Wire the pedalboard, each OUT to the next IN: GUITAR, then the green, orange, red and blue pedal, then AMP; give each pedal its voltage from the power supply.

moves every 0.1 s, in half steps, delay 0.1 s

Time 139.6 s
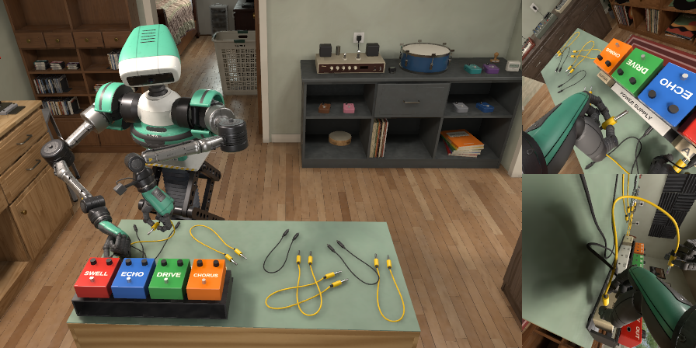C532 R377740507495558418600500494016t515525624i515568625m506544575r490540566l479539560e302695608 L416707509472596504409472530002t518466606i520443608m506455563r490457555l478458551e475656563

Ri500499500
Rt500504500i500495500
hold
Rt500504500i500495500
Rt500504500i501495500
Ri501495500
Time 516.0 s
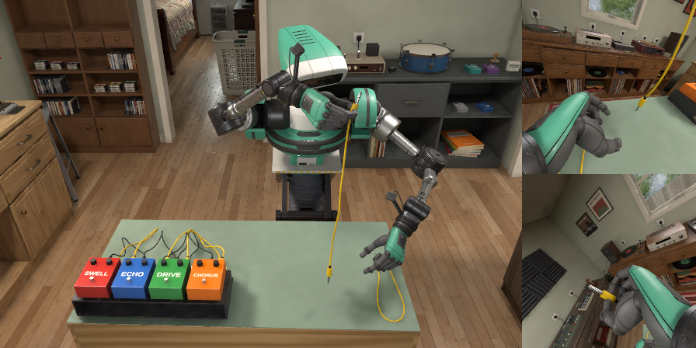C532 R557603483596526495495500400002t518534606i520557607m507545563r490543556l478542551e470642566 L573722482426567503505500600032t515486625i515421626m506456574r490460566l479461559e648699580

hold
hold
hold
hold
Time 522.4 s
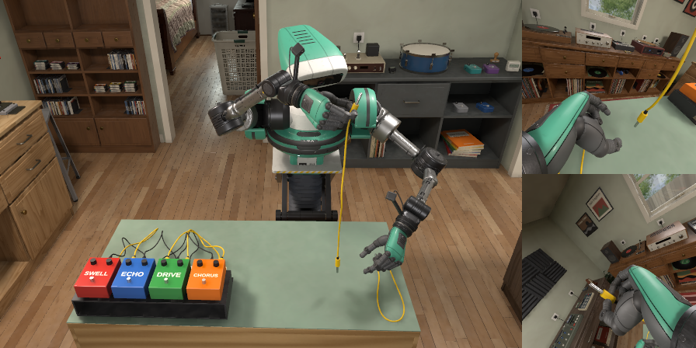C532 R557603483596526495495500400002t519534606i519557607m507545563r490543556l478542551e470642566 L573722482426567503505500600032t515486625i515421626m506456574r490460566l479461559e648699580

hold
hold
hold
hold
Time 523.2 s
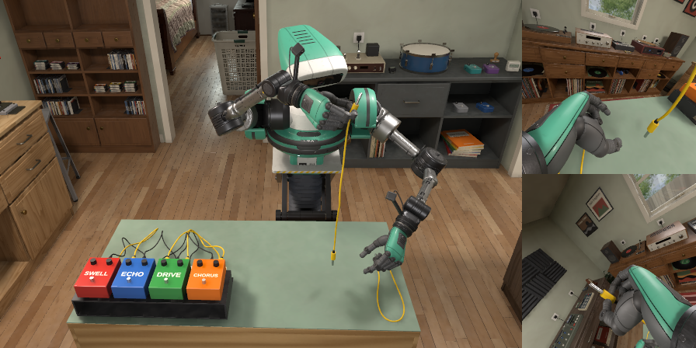C532 R557603483596526495495500400002t519534606i519557607m507545563r490543556l478542551e470642566 L573722482426567503505500600032t515486625i515421626m506456574r490460566l479461559e648699580

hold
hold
Rt499507497
hold
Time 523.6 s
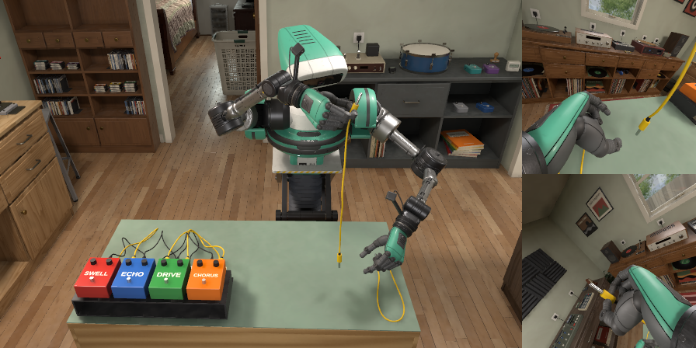C532 R557603483596526495495500400002t519534606i519557607m507545563r490543556l478542551e470642566 L573722482426567503505500600032t515486625i515421626m506456574r490460566l479461559e648699580

hold
hold
hold
hold
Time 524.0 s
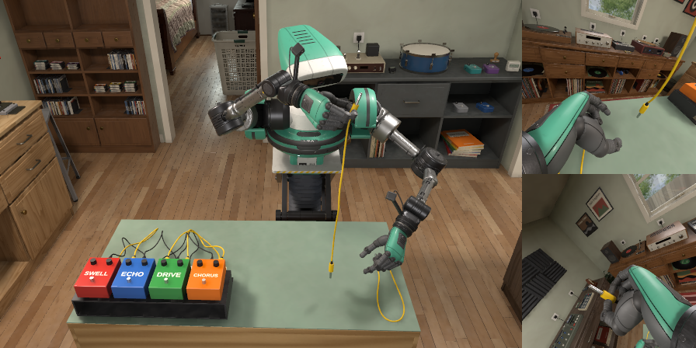C532 R557603483596526495495500400002t518534606i519557607m507545563r490543556l478542551e470642566 L573722482426567503505500600032t515486625i515421626m506456574r490460566l479461559e648699580

hold
hold
hold
hold
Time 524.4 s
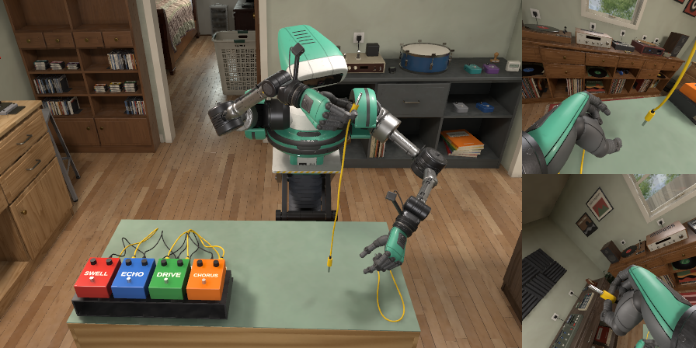C532 R557603483596526495495500400002t518534606i519557607m507545563r490543556l478542551e470642566 L573722482426567503505500600032t515486625i515421626m506456574r490460566l479461559e648699580

hold
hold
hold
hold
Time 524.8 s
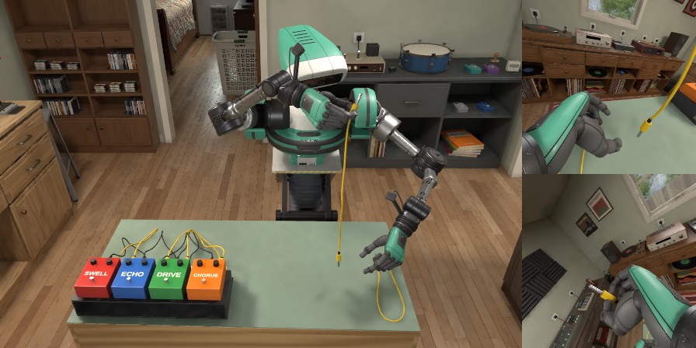C532 R557603483596526495495500400002t518534606i519557607m507545563r490543556l478542551e470642566 L573722482426567503505500600032t515486625i515421626m506456574r490460566l479461559e648699580

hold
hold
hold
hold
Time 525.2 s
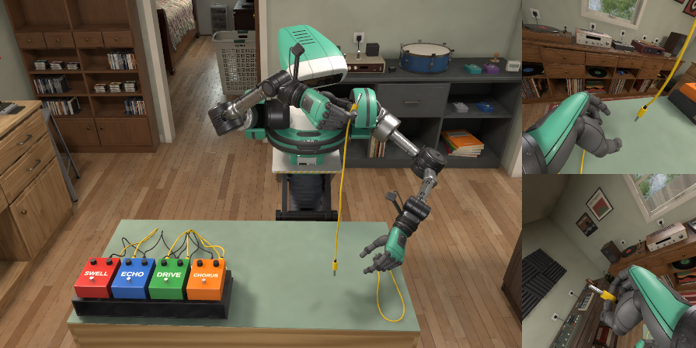C532 R557603483596526495495500400002t518534606i519557607m507545563r490543556l478542551e470642566 L573722482426567503505500600032t515486625i515421626m506456574r490460566l479461559e648699580

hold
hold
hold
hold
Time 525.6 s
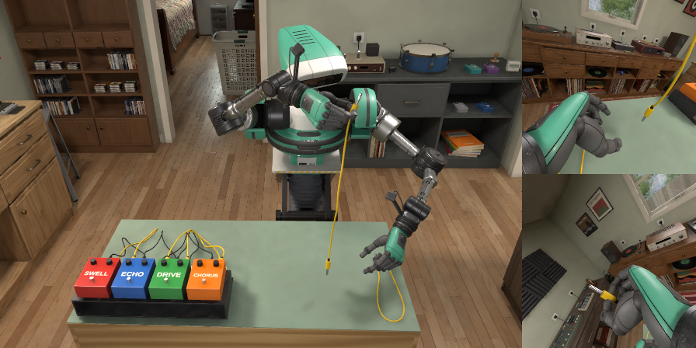C532 R557603483596526495495500400002t518534606i519557607m507545563r490543556l478542551e470642566 L573722482426567503505500600032t515486625i515421626m506456574r490460566l479461559e648699580

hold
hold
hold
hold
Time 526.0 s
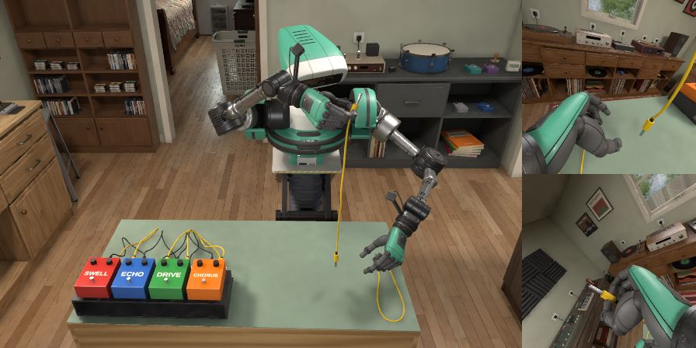C532 R557603483596526495495500400002t518534606i519557607m507545563r490543556l478542551e470642566 L573722482426567503505500600032t515486625i515421626m506456574r490460566l479461559e648699580

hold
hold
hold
Rt500507496i501494497
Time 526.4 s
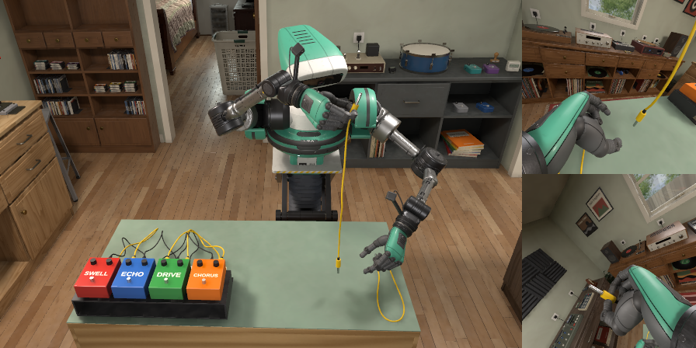C532 R557603483596526495495500400002t518534606i519557607m507545563r490543556l478542551e470642566 L573722482426567503505500600032t515486625i515421626m506456574r490460566l479461560e648699580

hold
hold
hold
hold
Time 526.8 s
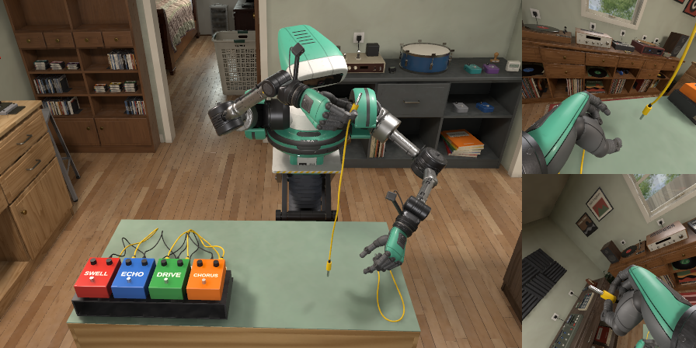C532 R557603483596526495495500400002t517534606i518558607m507545563r490543556l478542551e470642566 L573722482426567503505500600032t515486625i515421626m506456574r490460566l479461559e648699580

hold
hold
hold
hold
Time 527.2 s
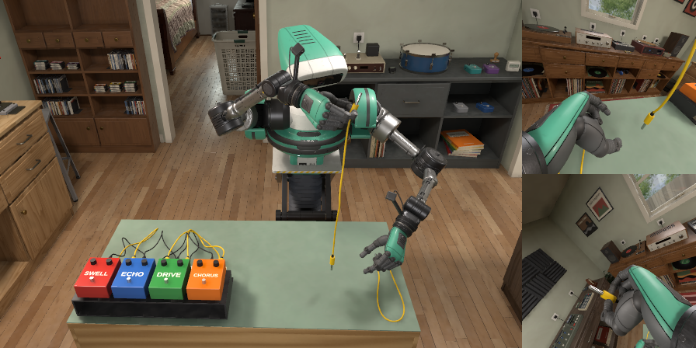C532 R557603483596526495495500400002t517534606i518558607m507545563r490543556l478542551e470642566 L573722482426567503505500600032t515486625i515421626m506456574r490460566l479461559e648699580

hold
hold
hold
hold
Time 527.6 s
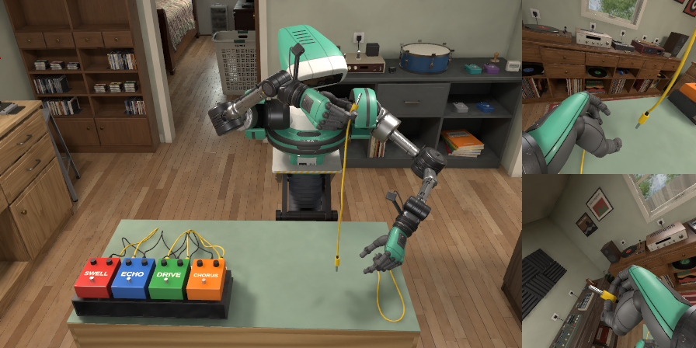C532 R557603483596526495495500400002t517534606i518558607m507545563r490543556l478542551e470642566 L573722482426567503505500600032t515486625i515421626m506456574r490460566l479461559e648699580

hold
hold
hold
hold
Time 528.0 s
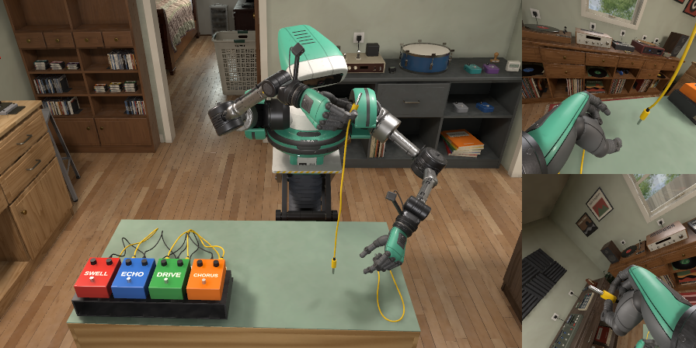C532 R557603483596526495495500400002t517534606i518558607m507545563r490543556l478542551e470642566 L573722482426567503505500600032t515486625i515421626m506456574r490460566l479461559e648699580

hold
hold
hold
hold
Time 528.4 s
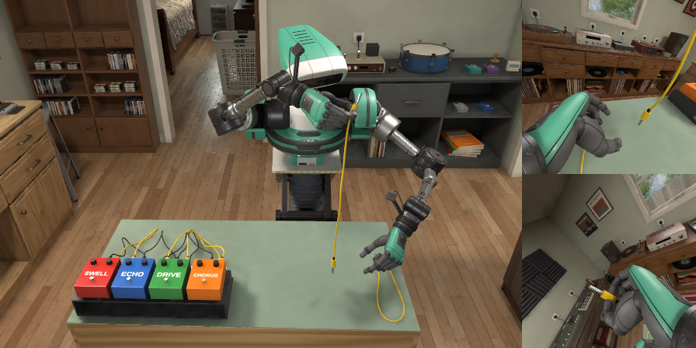C532 R557603483596526495495500400002t517534606i518558607m507545563r490543556l478542551e470642566 L573722482426567503505500600032t515486625i515421626m506456574r490460566l479461559e648699580

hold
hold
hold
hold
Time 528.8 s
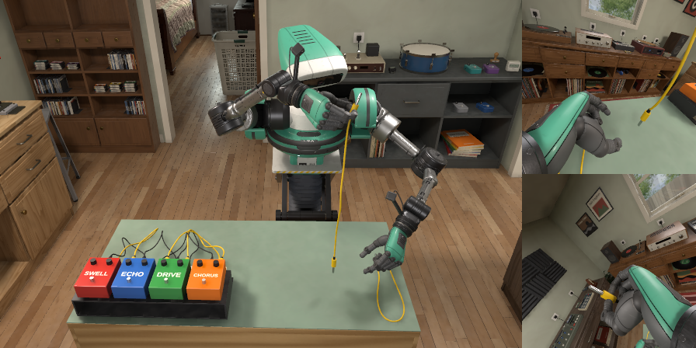C532 R557603483596526495495500400002t517534606i518558607m507545563r490543556l478542551e470642566 L573722482426567503505500600032t515486625i515421626m506456574r490460566l479461559e648699580

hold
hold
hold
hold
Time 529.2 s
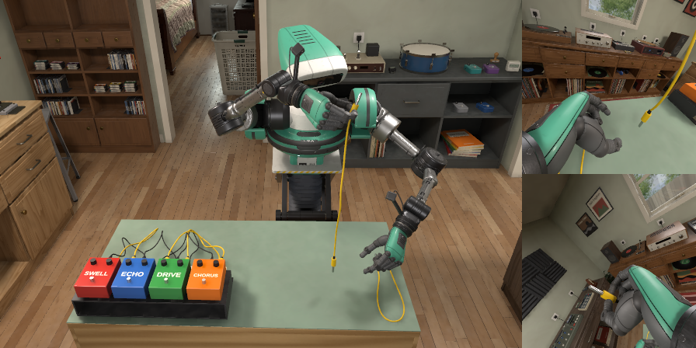C532 R557603483596526495495500400002t517534606i518558607m507545563r490543556l478542551e470642566 L573722482426567503505500600032t515486625i515421626m506456574r490460566l479461559e648699580

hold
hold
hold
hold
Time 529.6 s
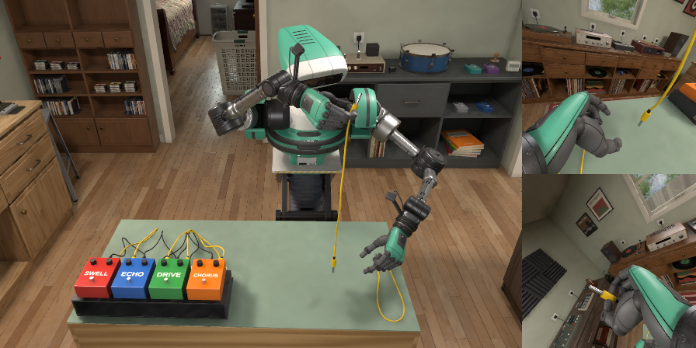C532 R557603483596526495495500400002t517534606i518558607m507545563r490543556l478542551e470642566 L573722482426567503505500600032t515486625i515421626m506456574r490460566l479461559e648699580

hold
Rt502507497
hold
hold
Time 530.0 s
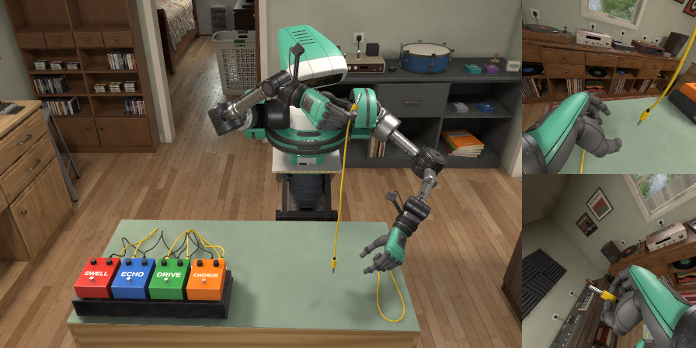C532 R557603483596526495495500400002t517534606i518558607m507545563r490543556l478542551e470642566 L573722482426567503505500600032t515486625i515421626m506456574r490460566l479461559e648699580

hold
hold
hold
hold
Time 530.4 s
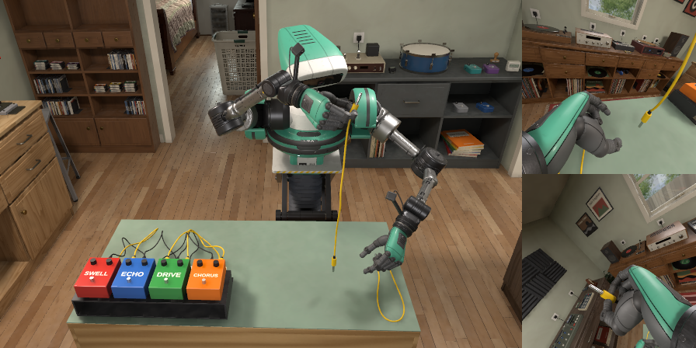C532 R557603483596526495495500400002t518534606i518558607m507545563r490543556l478542551e470642566 L573722482426567503505500600032t515486625i515421626m506456574r490460566l479461559e648699580

hold
hold
hold
hold
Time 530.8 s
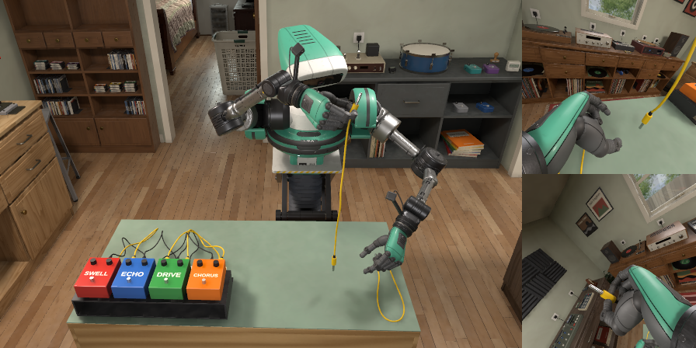C532 R557603483596526495495500400002t518534606i518558607m507545563r490543556l478542551e470642566 L573722482426567503505500600032t515486625i515421626m506456574r490460566l479461559e648699580

hold
hold
hold
hold
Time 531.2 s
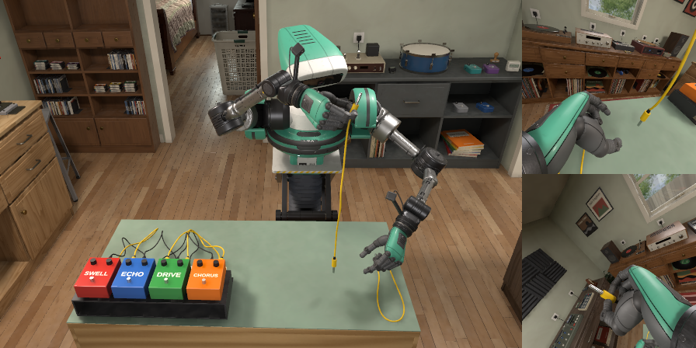C532 R557603483596526495495500400002t518534606i518558607m507545563r490543556l478542551e470642566 L573722482426567503505500600032t515486625i515421626m506456574r490460566l479461559e648699580

L482494500502500499500t500499500i500502500
L461490497503500497500t500496500i500503500
L441490498506500498500t500495500e472492474
L429492500t500490499i501508499m501500498r500500498l500500498e468492472
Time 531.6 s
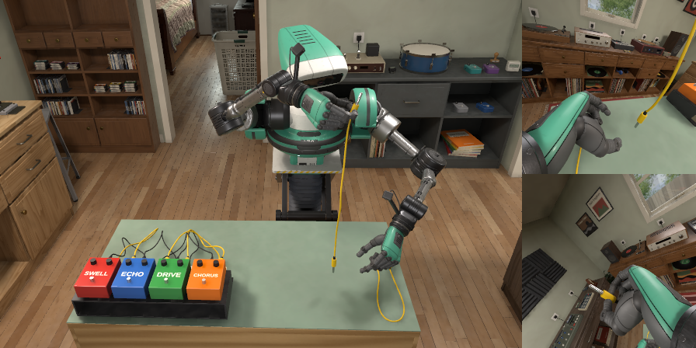C532 R557603483596526495495500400002t518534606i518558607m507545563r490543556l478542551e470642566 L569721481426567504505499600030t515484625i515422626m506456574r490460566l479461559e646699578

L433494502502500499500t500497500i500504500m501500500r499500500l500501500
L444500505t500495499i500507499m500500499r500500499
L459500504t500502500i500499500m500500501r500500501l500500501
L473498502
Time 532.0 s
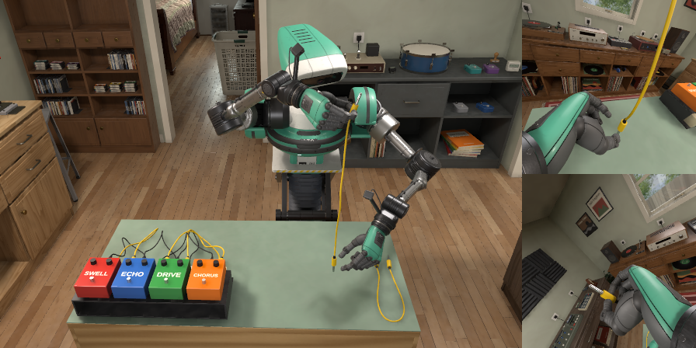C532 R557603483596526495495500400002t518534606i518558607m507545563r490543556l478542551e470642566 L554720482427568506505497600019t515477624i515429625m506457573r490460565l479461559e639698573

L486498502m500500501
hold
hold
hold
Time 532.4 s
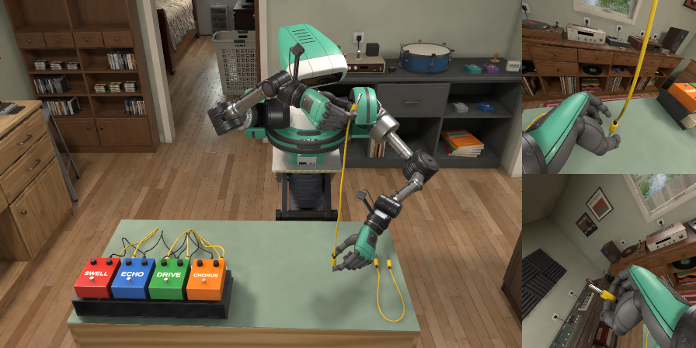C532 R557603483596526495495500400002t518534606i518558607m507545563r490543556l478542551e470642566 L552720482427568505505497600023t515479624i516427625m506457574r490460566l478461560e638698572

Li500501500
L499498498t500495500i500504500m500500499r500500499
Lt500498500i500501500m499500500r500499500
Lt500496500i500504500m500500501r500500501
Lt500498500m500500501r500500501
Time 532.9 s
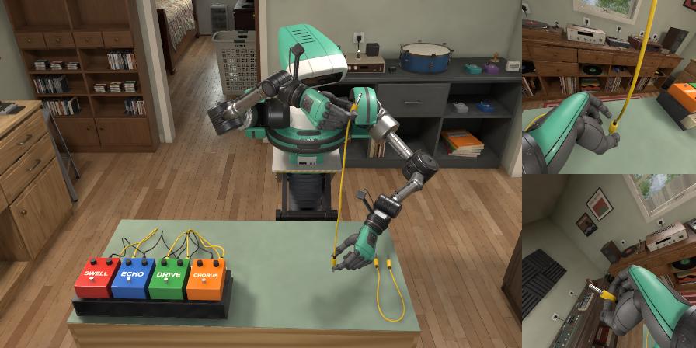C532 R557603483596526495495500400002t518534606i518558607m507545563r490543556l478542551e470642566 L552720482427568505505497600018t515476624i516429625m506457574r490459566l478461560e638698572

Lt500491498i500510498m500500498r500500498l501500498
Lt499498500i499502500m500499500r500500499l501500500
Lt500496499i500505499m500500499r500500499
Lt500503501i500498501m500500501r500500501l500500501
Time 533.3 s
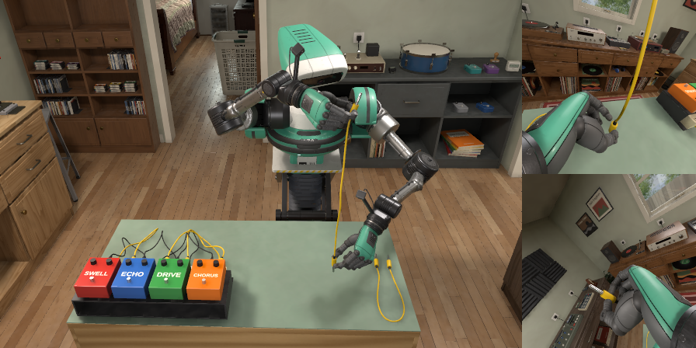C532 R557603483596526495495500400002t518534606i518558607m507545563r490543556l478542551e470642566 L552720482427568505505497600010t515471623i515436625m506456573r490460565l479461559e638698572

L497500500t501497499i501504499m500501500r499500500
Lt500502501i499497501m500500501r500500501
hold
hold
hold
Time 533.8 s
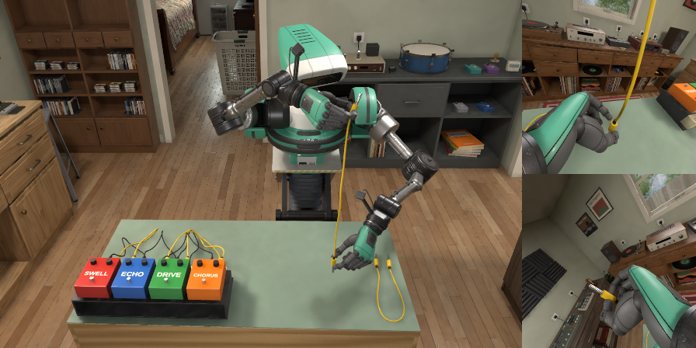C532 R557603483596526495495500400002t518534606i518558607m507545563r490543556l478542551e470642566 L551720481427568505505497600013t515473624i515433626m506457574r490460566l479461560e637699572

hold
Lt500497500i500504500
Lt500495500i501506500
Lt500495500i501507500
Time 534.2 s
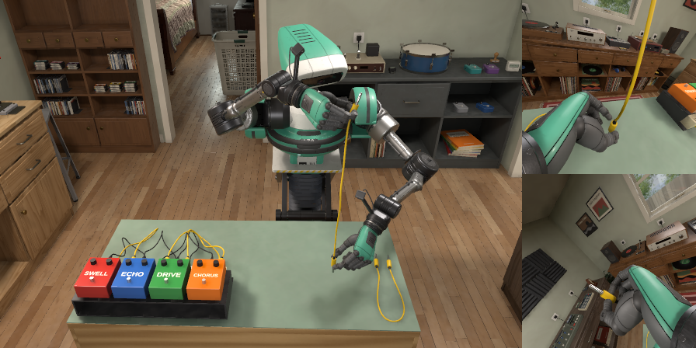C532 R557603483596526495495500400002t518534606i518558607m507545563r490543556l478542551e470642566 L551720482427568505505497600009t515471624i515436626m506457574r490460566l479461560e637698572

Lt500496500i501507500
Lt500496500i500506500
Lt500496500i501507500
Lt500496499i500505498r500500499
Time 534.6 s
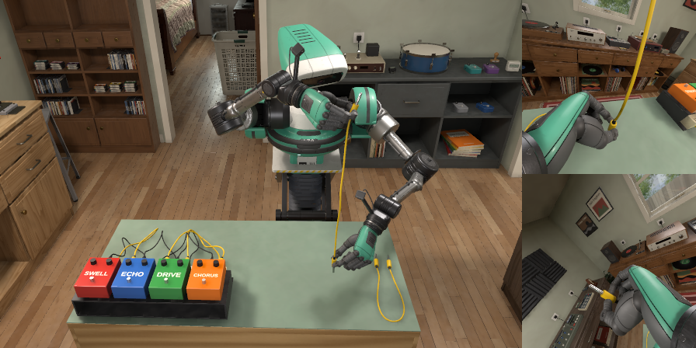C532 R557603483596526495495500400002t518534606i518558607m507545563r490543556l478542551e470642566 L551720482427568505505497600004t515468625i516441626m506457574r490460566l479461560e637698572

Lt501491497i502510496m500500497r500500497l500500498
Lt502485495i503514494
Lm500500497r500500497l501500497
Lt501485495i502515495m500500497r500500497
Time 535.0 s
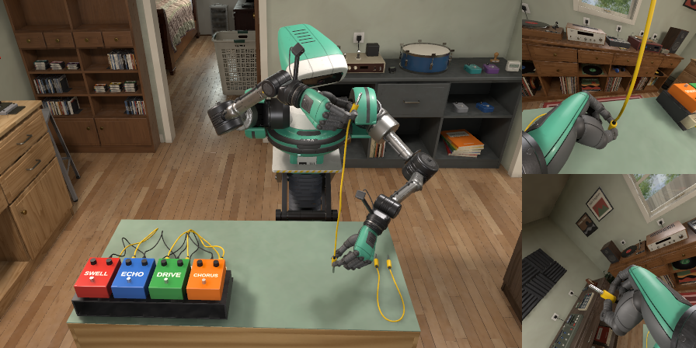C532 R557603483596526495495500400002t518534606i518558607m507545563r490543556l478542551e470642566 L551720482427568505505497600002t515467624i517443626m506456572r490460564l479461558e637698572

Lm500500497r500500497l501499498
Li501515494m500500497r500500497l500500498
Rt500507496
Lt502485495m500500497r500500497l500500498
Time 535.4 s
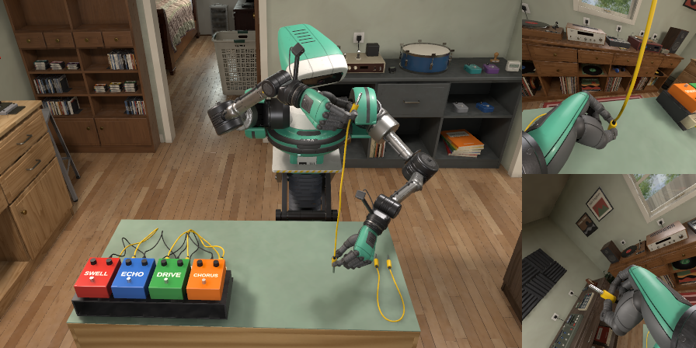C532 R557603483596526495495500400002t518534606i518558607m507545563r490543556l478542551e470642566 L551720482427568505505497600002t514467624i516443626m506456568r490460560l479461555e637698572

hold
Lm500500497r500499498l500499498
R498502501500498500500 L501496502502502499500
R487512500501494507500 L513482500501506492500m500499498r499499499l500499499
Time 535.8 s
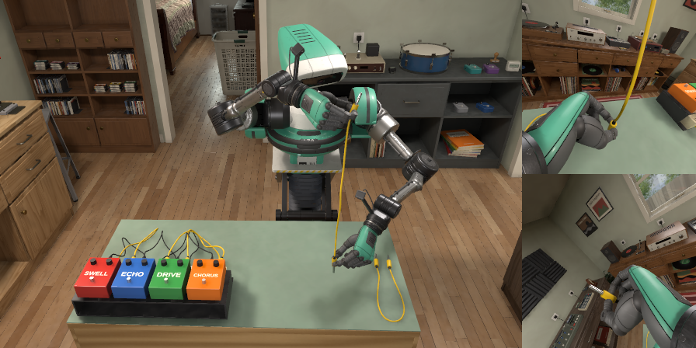C532 R557603483596526496495500400002t517534606i518558607m507545563r490543556l478542551e470642566 L551720482427568506505497600002t515466624i516443626m506456565r491459557l479460552e637698572

R470528499500490516500 L530462495497508484500
R449548499499486524500 L549442493496514474500
R432566500499482533500 L559424492496520467500m500500499r500499499l500499499
R423578502497478539500 L566410488493524461500
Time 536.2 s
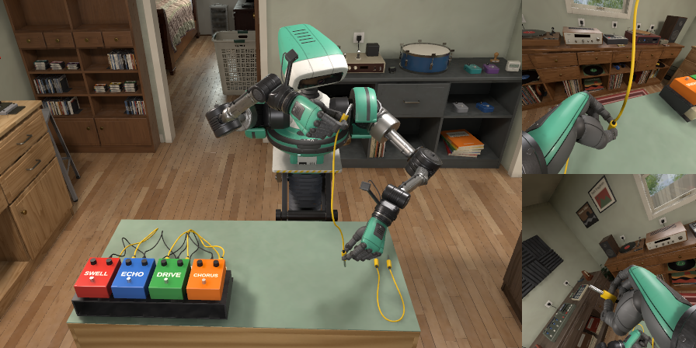C532 R549612483592539503503500400002t517534606i518558607m507545563r490543556l478542551e468644566 L559711481438578510512497599002t515466624i516443626m506455564r490459557l478459552e638693570

R419586503497476542500 L572404486491524455500
R422592504494474545500 L571400487488526455500
R427594507490472547500 L566398488487528454500
R440600506489472549500e484512503 L556394489483528452500e479416478
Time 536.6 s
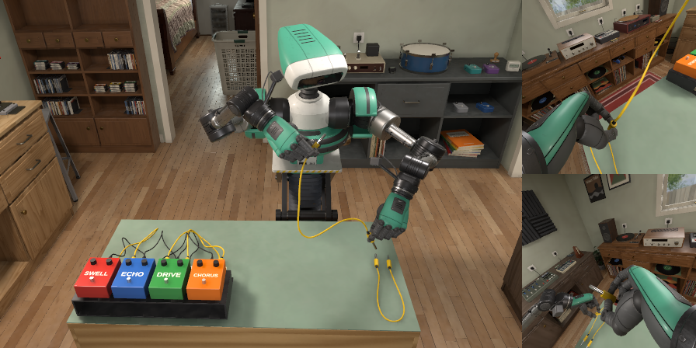C532 R531632484574565515521499402002t517534606i518558607m507545563r490543556l478542551e464647566 L575692478467594512530498595002t515466624i516443626m507455563r490458556l478458551e637679565

R451602507486472549500e483510501 L545390491479530450500
R467606507483470548500 L527388495476530450500
R481606506480470548500 L512388498473530452500
R500610506478470548500 L496392501470530455500
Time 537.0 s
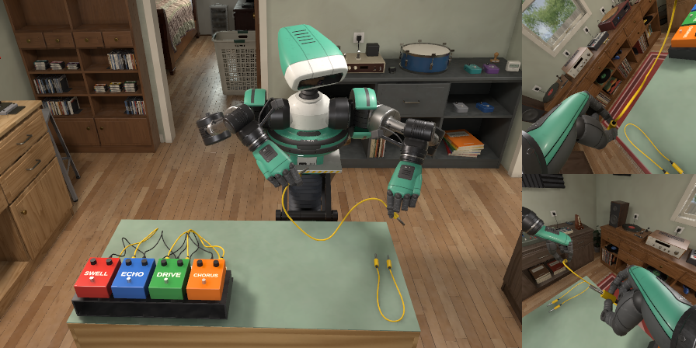C532 R521655485543588519541500409002t517534606i518558607m507545563r490543556l478542551e460651566 L585669476504600500549498587002t515466624i516443626m507455563r490458556l478458551e632662561

R514610507475472545500 L486396502468530456500
R531608508472472545500e490526501 L472396501467530458500t503485496r500499499
R546604511470470542500e497520497 L459396501465530462500
R560602509468470540500e507522496 L443394504462528464500
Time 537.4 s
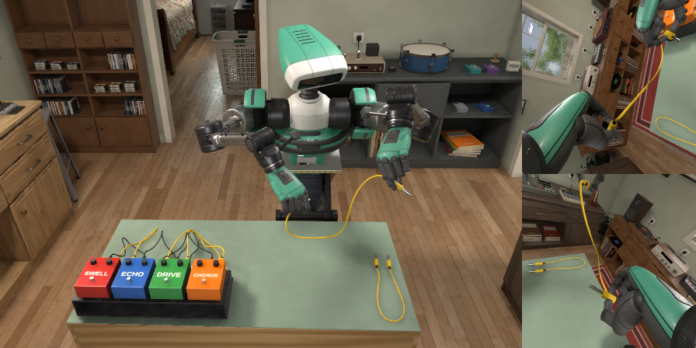C532 R525682486504600503562500422002t517534606i518558607m507545563r490543556l478542551e457659566 L581643474534589469569499572002t515467625i516443626m507455563r490457556l478458551e623647560

R572606507467472536500e519526489 L431394506460528466500
R580600505465474533500 L423396505460528468500
R580604505466474531500 L420408502463526471500
R578590505470476526500 L426416500465524477500
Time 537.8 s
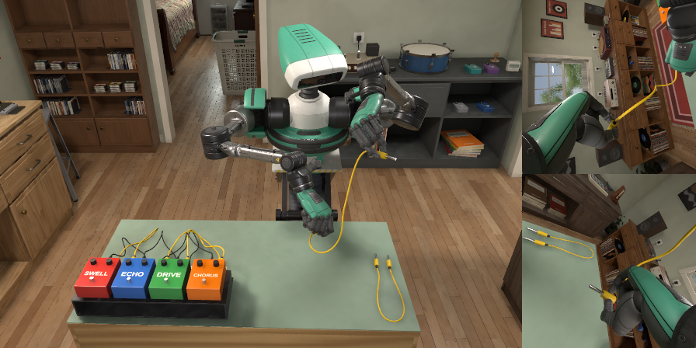C532 R538701487483597481575500434002t517534606i518558607m507545563r490543556l478542551e461663564 L568623474543569442581499559002t516467625i516443626m507455563r490457555l478458551e616639561

R569578507473480520500 L436430499469522482500
R555558506478486514500 L453446500474516488500
R539540503482490510500t500505498i501495498e523510493 L467460502479512491500
R518522500491494505500t500502499i500498499 L483480501e497490505
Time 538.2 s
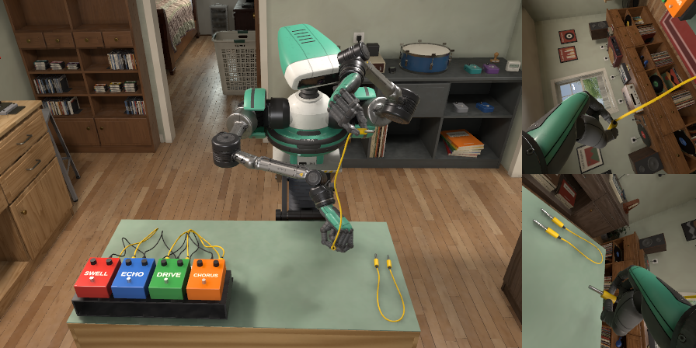C532 R551717487473587460584500445002t517534606i518558608m507545563r490543556l478542551e471669561 L555607473541548423588500547002t516467625i516443626m507455563r490457555l478458551e607633562

Rt500499500i500501500
L500498500
Rt500498500i500501499
Rt500497500i499503500m500500501
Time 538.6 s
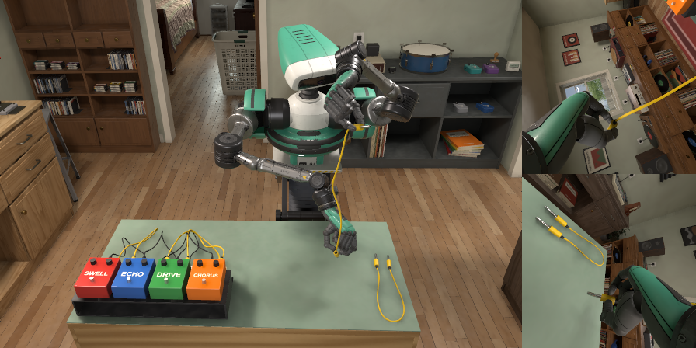C532 R552718487473587458584500446004t517533606i518559607m507545563r490543556l478542551e471669561 L554606473541547422589500546002t516467625i516443626m507455563r490457555l478458551e607632563

R501500502t500492500i499509500m500499505r500499502l500500503
Rt500490501i499511500m500498507r500498506l501498505
Rt500493501i499508500m500499507r500499504l500499503
Rt500497500m500500506r500499506l500498504
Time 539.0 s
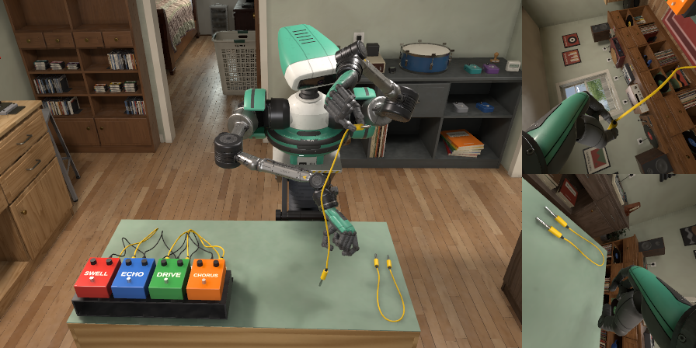C532 R552718487473587459584500446019t517523607i517570607m507543570r490541561l478540555e471669561 L554607473541547422589500546002t516467625i516443626m507455563r490457555l478458551e607632563

Rr500499505l501498503
Rr500498503l501499503
R500496503r500500502
R503480510r500500501l500500501 Lt501484494i502514495
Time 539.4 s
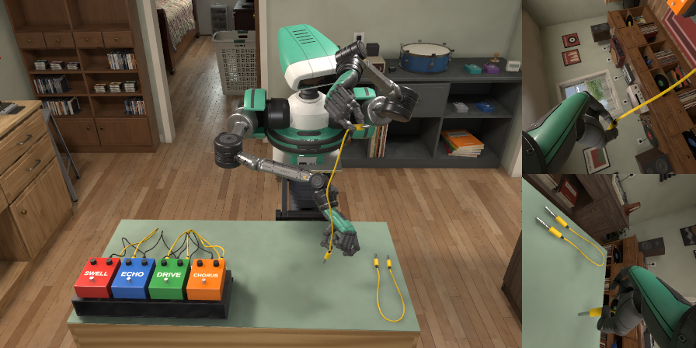C532 R552718487473587459584500446020t517523606i517571607m507544574r490540565l479539559e471669561 L554607473541547422589500546002t516467625i516443626m507455563r490457555l478458551e607632563

R503462516502502499500l500500501
R480450520509510492500m500500501
R447446518521520485500
R413452511530528477500
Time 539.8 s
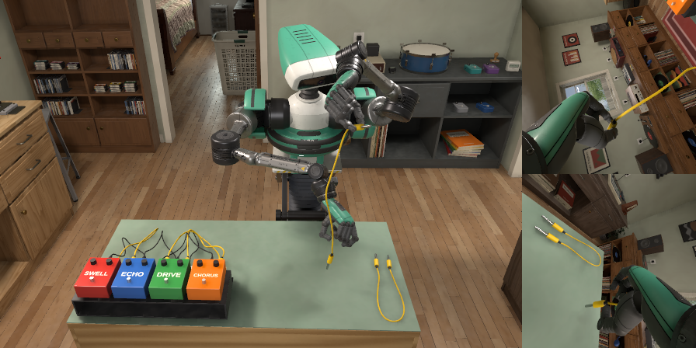C532 R550710490475590464582500442020t517523606i517571608m507544574r490540566l479539560e469666561 L554607473541547422589500546002t515466624i516443626m507455563r490457555l478458551e607632563

R392466503534534472500e428494530
R398482497534536466500e435502529
R418494493533536464500
R441510490531536463500
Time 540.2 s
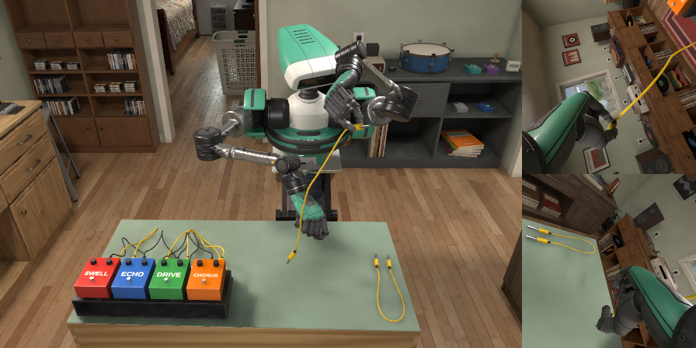C532 R528704492494600494563499422020t517523606i517571608m507544574r490540566l479539560e452666568 L554607473541547422589500546002t516466624i516442626m507455563r490457555l478458551e607632563

R460518487527536461500
R474526485523536459500
R481530484520536459500
R486534486519536458500
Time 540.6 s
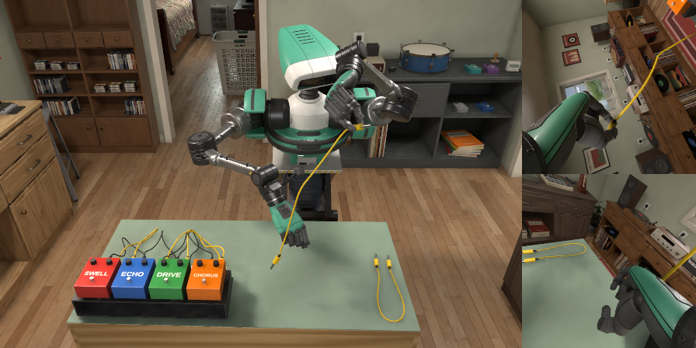C532 R523708489520598509543499409020t517523606i517571608m507544574r490540566l479539560e448671570 L554607473541547422589500546002t516466624i516442626m507455563r490457555l478458551e607632563

R487534488515536456500
R488536489511536454500e472536529
R488536489508536454500
R488532492505532459500
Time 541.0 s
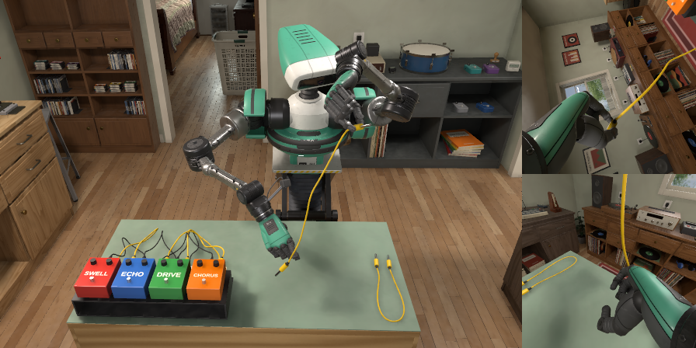C532 R522715487553584509517500401020t517523606i517571608m507544574r490540566l479539560e444679575 L554606473541547422589500546002t516466624i516442626m507455563r490457555l478458551e607632563

R490530495503528463500 Li503516494
R492522494501522470500 Lt500486495
R496516495500516479500
R499508498499510490500
